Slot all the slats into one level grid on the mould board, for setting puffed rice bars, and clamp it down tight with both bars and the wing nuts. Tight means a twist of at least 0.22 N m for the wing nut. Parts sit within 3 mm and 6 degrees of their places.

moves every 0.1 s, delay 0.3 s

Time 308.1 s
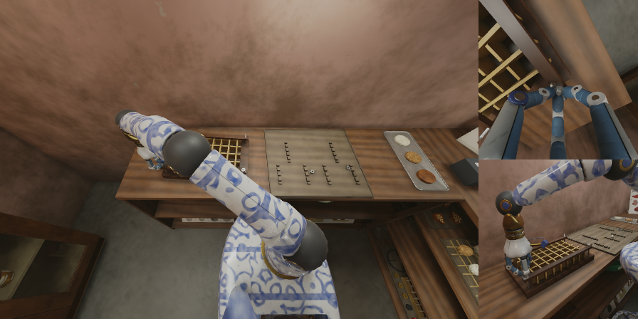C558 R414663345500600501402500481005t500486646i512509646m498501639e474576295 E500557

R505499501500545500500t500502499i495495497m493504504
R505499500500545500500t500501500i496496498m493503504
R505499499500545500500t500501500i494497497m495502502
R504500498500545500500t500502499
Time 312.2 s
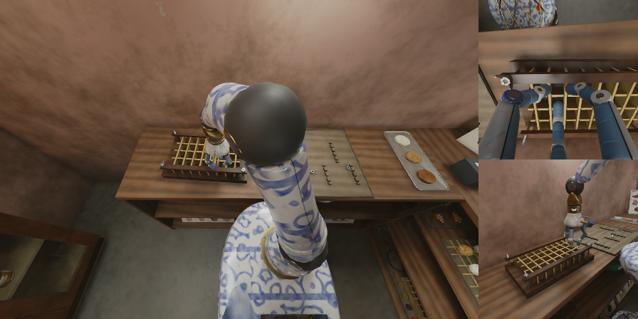C558 R487654340499600501416499555027t500479646i519511647m482511646e513539281 E500557

R522502499500494499500
R511502500499496499500
R503502500
R500501500500499500500
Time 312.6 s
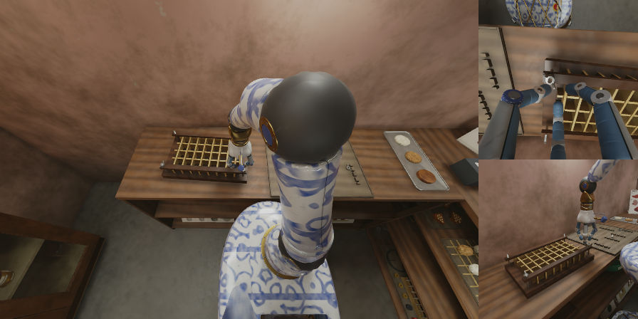C558 R504655339500600501411500546027t500479646i519511647m482511646e520537281 E500557

R500501500
hold
hold
R500507501
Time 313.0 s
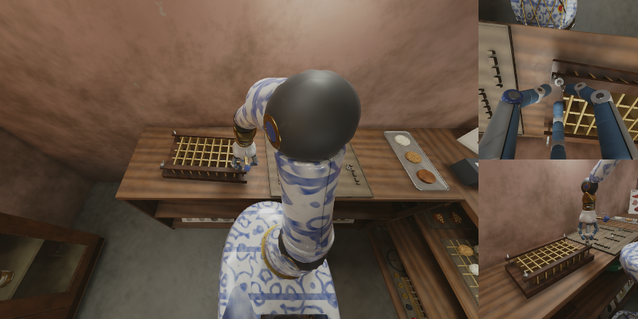C558 R506655339500600501410500543027t500479646i519511647m482511646e520537281 E500557

R499513500
R499516500
R500514500
hold
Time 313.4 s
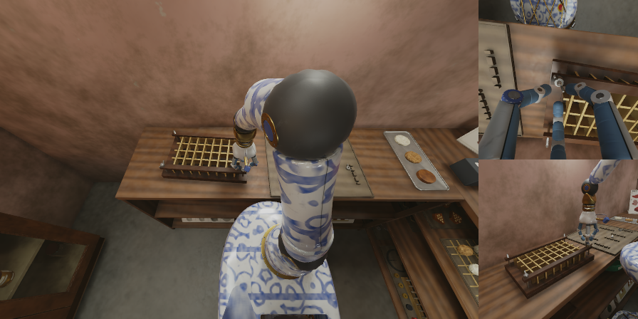C558 R506658339501600500410500543027t500479646i519511647m482511646e519538283 E500557

R500502500
hold
hold
hold
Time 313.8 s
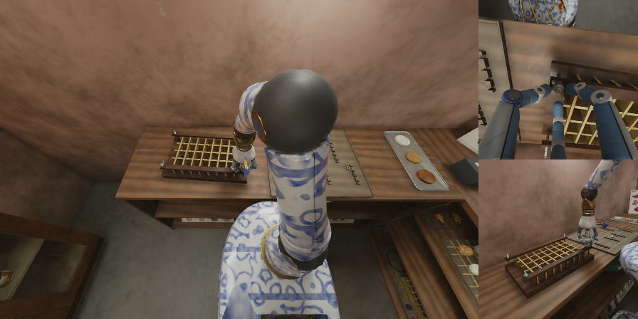C558 R505662339501600501410500543027t500479646i519511647m482511646e517539285 E500557

R502500500500519499500t500502500i497498499m502499500
R504500499500538499500t500504500i495497499m504498500e491501496
R504500498500546500500e490501495
R504500498500546500500t500504500i496498500m504498500e491501496
R504500498500546500500t500502499i495498498m504498498e492501496
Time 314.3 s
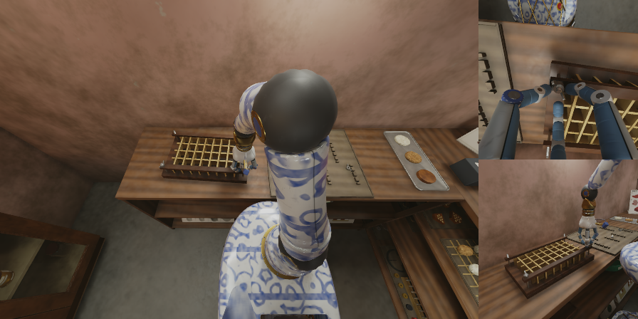C558 R506662339501600500419501558025t500480646i518510647m482510646e515539285 E500557

R504500498500546500500t500507496i485494493m510494494e492502495
R503501497500547500500t500512493i477491487m515491490e491502495
R503501496500546500500
R503500496500546500500t500512494i479491488m508495495
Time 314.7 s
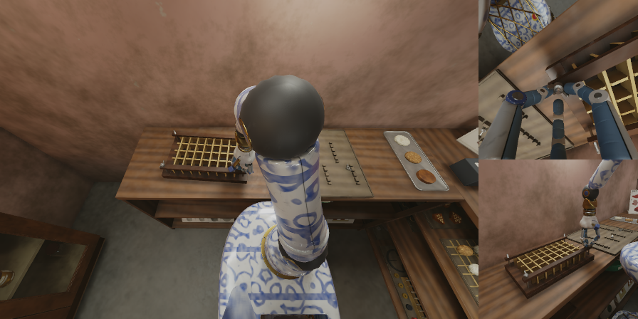C558 R508662338501600499473501596019t500483646i519508647m487508645e512540283 E500557

R502499497500547500500t500512495m503498499
R501500496500546499500
R500500496500547499500e484505492
R500500496500547500500e482506491
